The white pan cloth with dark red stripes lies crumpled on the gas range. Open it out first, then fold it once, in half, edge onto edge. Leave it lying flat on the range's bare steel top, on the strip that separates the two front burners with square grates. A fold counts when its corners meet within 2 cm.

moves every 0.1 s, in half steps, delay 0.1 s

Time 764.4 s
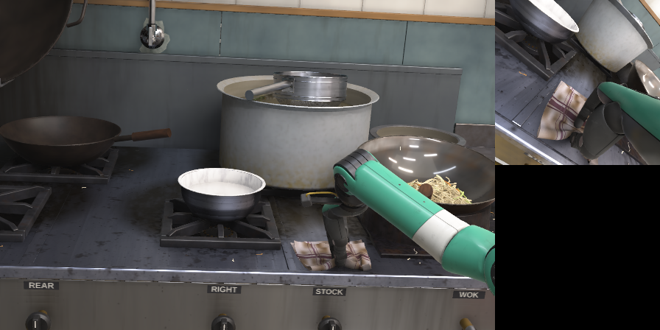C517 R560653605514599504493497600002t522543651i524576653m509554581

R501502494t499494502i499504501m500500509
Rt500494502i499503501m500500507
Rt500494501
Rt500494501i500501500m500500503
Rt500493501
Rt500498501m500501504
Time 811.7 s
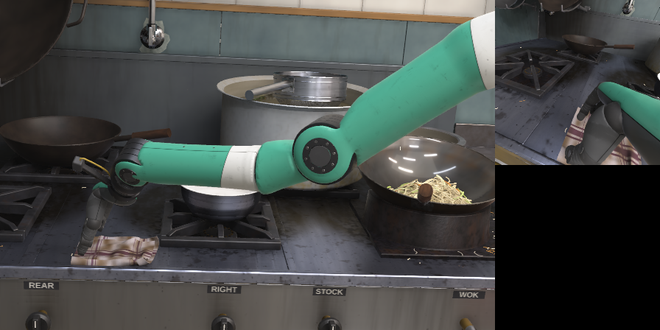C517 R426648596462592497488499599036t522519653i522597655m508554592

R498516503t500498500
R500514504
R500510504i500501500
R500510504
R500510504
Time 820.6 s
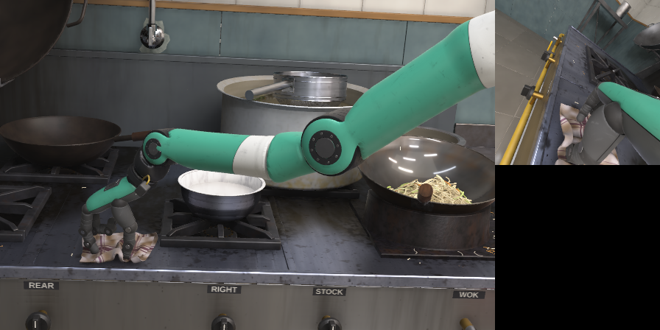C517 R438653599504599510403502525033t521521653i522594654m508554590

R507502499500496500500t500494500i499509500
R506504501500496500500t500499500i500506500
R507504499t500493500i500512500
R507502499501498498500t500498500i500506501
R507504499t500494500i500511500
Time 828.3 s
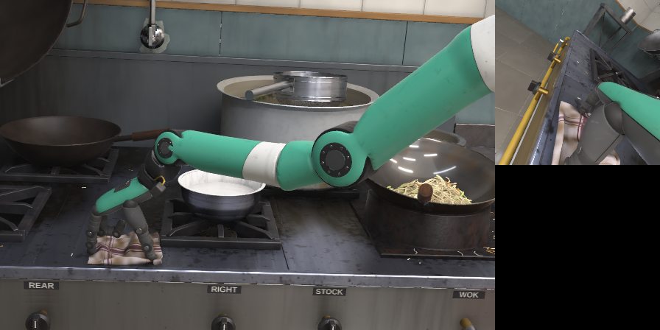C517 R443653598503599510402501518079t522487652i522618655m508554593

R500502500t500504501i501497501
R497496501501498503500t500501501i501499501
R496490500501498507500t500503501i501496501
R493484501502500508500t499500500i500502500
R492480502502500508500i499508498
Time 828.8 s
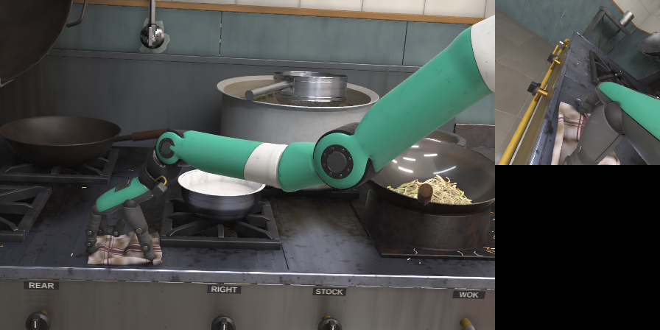C517 R442652598500599510402498517077t522489653i523617656m508554593

R496472500502500505500t500499500i499510498
R498462499499502502500t500501501i499505499
R496466500497510501500
R495476502493518501500t500504501i500497501
R493488501490524501500t500505502i500492502m500500499
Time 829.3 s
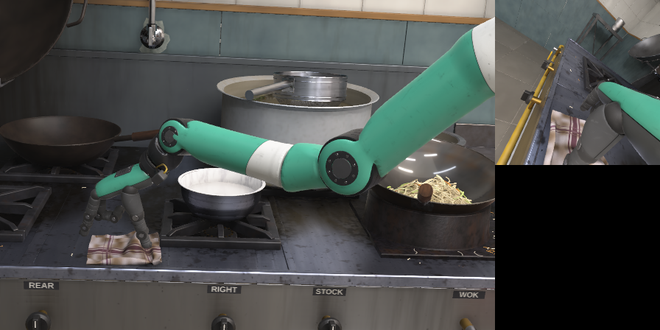C517 R441644599496599511402494521080t521489653i522625654m508554593

R489496503488530500500t500502500i500498500m500501500
R490502501488534500500t500501500i500499500m500501500
R492502502488534500500t500508502i500493502m500500497
R492502502489532503500t500502500i500498500m500499500
R490500501489532503500i500499499
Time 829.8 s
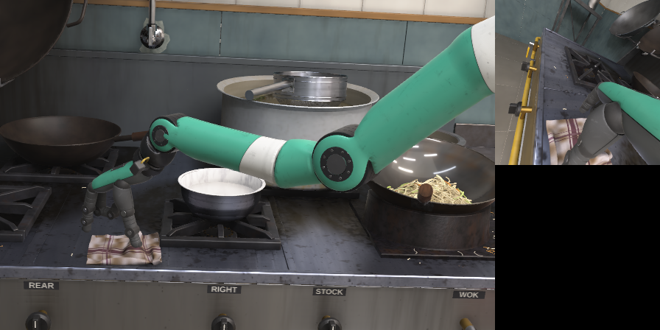C517 R439643599497600500412497548072t521495654i522619656m508555592

R493502501489534503500m500500502
R492502502490534506500t500501499i500499499
R493502501490532506500t500503500i500497500
R493502501490532506500t500504500i500495500
R493504501492532507500t500504500
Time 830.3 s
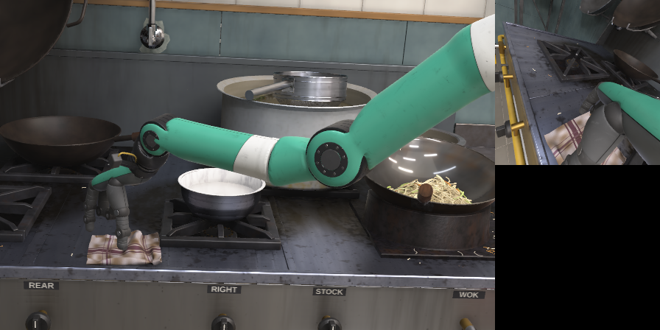C517 R436644599491599491432501574068t521497653i522616655m508554593

R493502501492532509500t500504500i500496500
R493502501492532509500t500504500i500497500
R493502501491532508500t500503500i500495500
R494502499492532509500t500503500
R494502499494532510500t500503500i500495500
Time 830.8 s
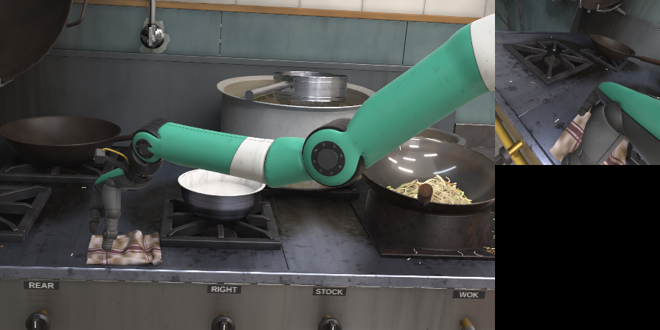C517 R433644599479597486459504591058t521503654i522609655m508554593

R492504498495532509500t500503500
R492504498495532509500t500503500i500496500
R496508500495530509500t500503500
R497514498498524508500t500503500
R497524498500514504500t500504500
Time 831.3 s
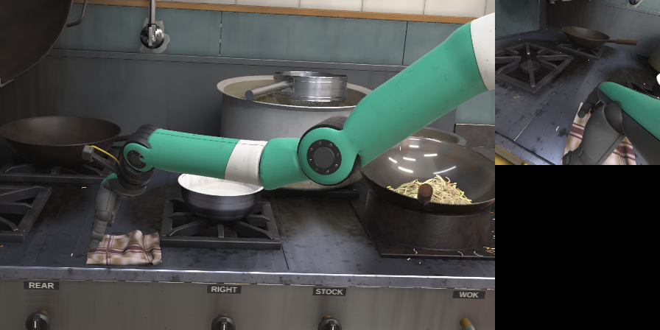C517 R431646599466593489488507599051t521508654i522603655m508554593

R498532499499504502500t500504500
R499526502t500499500
R502518501t500504500i500493500m500500498
R502510501504500500500t500501500i500498500m500500499
R502506501511502501500t500504500i500498500
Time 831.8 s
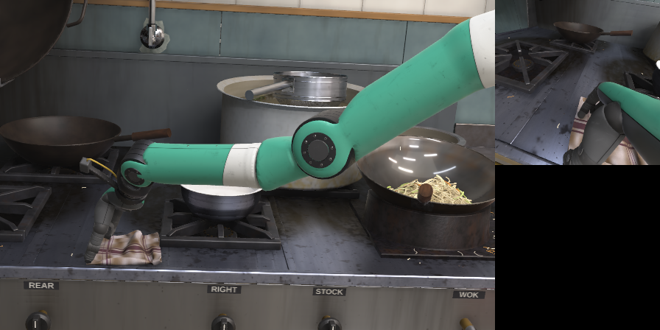C517 R430652598463592490493508599047t522511654i522602655m508554593

R501508498512502500500t500500499i500499500m500500501
R500508500512500500500t500509499i500490499m500500499
Rt501518498i502481497m500500496
Rt501520498i502481497
Rt500513499i501490499m500500496
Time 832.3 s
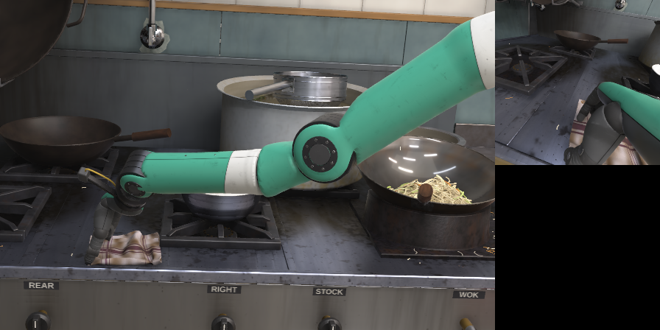C517 R430653599462593499494499600033t523519653i523589654m508554591

Rt499504500i500498501m500500496
Rt498500501m500500496
Ri499501501m500500496
Rt498499501m500500496
Rm500500499
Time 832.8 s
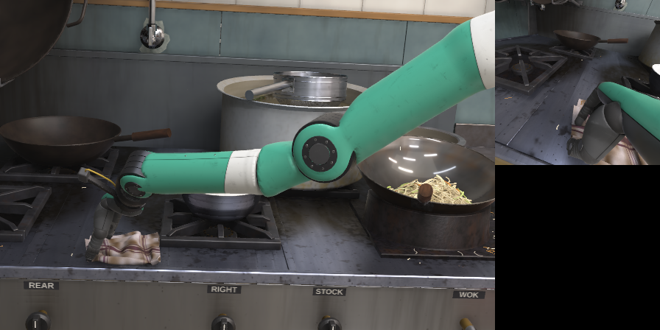C517 R430653599462593499494499600016t523531652i524580653m509554584

Rm500500502
Rm500500504
Rm500500504
Ri500501501m500500504
Rt498497500i500502501
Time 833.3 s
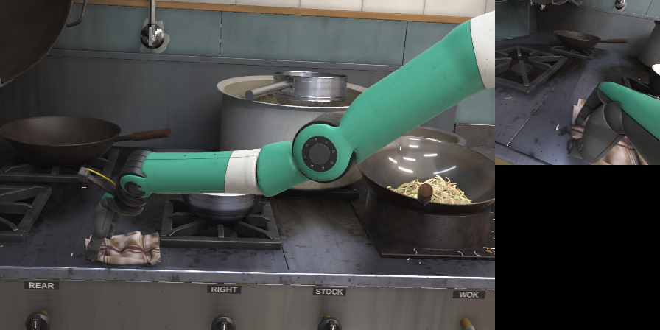C517 R430653599462593499494499600016t523531653i523581654m509554586

Rt498493501i499508501m500500503
R502504501t498487500i498515500m500500503
Rt498485501i498516500m500500503
Rt498498500i499501499m500500503
Rt498496501i500501500
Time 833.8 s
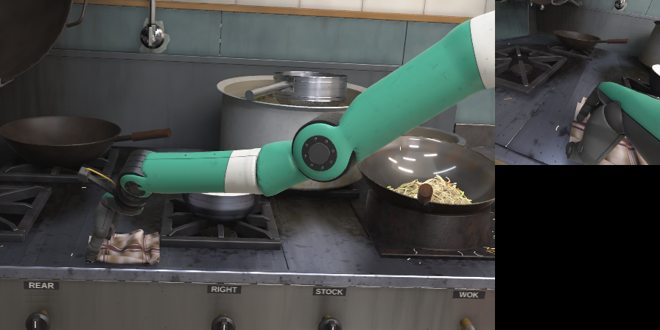C517 R430653600462593499494499600032t523523653i521596655m509554590

R502504501t498495500i500502500
Rt498490500i500508500
R502506501t498494500i500503500
R502506501t498489500i500506500
R501506503t498492499i500503500
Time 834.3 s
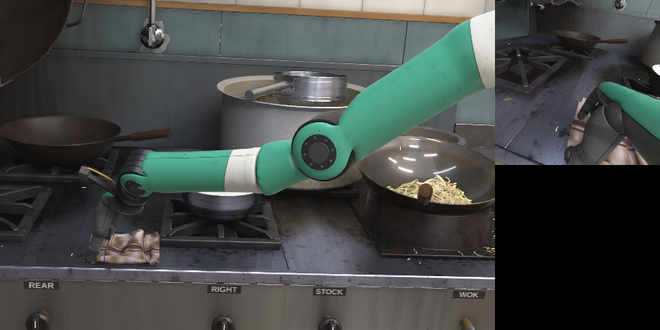C517 R430653600462593499494499600040t522517653i521600655m509554592

R501506503t498488499i500506500
R501506503t498490499
R502504501t497491500
Ri500502500
Rt498498500
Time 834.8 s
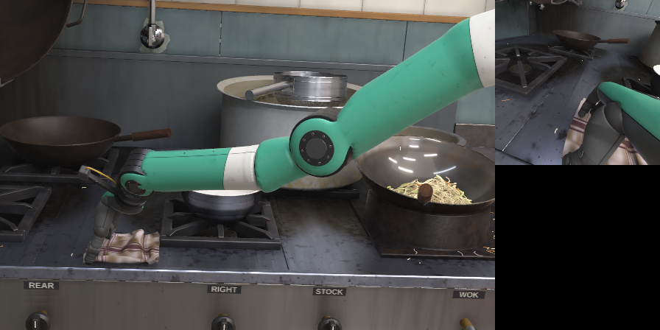C517 R430653601462593499494499600055t521505653i521606655m509554592

Rt499504500i500498500
Rt501512500i501491500m500500498
Rt501519500i501484499m500499496
Rt501521500i502484499
Ri501489499m500500496
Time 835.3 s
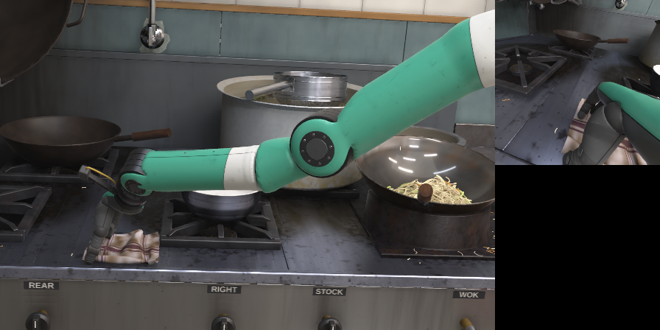C517 R430653601462593499494499600044t522512653i522598655m509554590

Rt499511499i500493499m500500496
Rt498506499i499497500m500500496
Rt498503500m500500496
Rt498502500m500500496
Rm500501498
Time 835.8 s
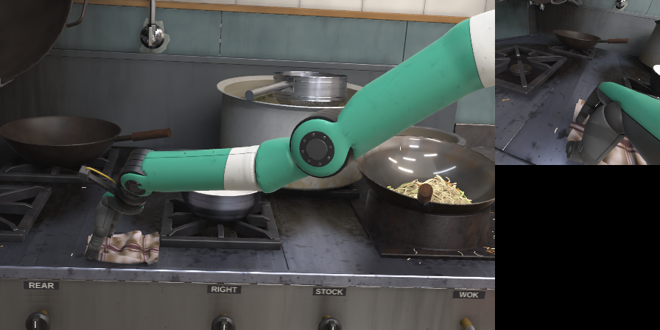C517 R430653601462593499494499600023t523527653i523586654m509554584

Rm500501501
Rt499500500m500501503
Ri500501500m500500504
Rm500500504
Ri500501501m500500504
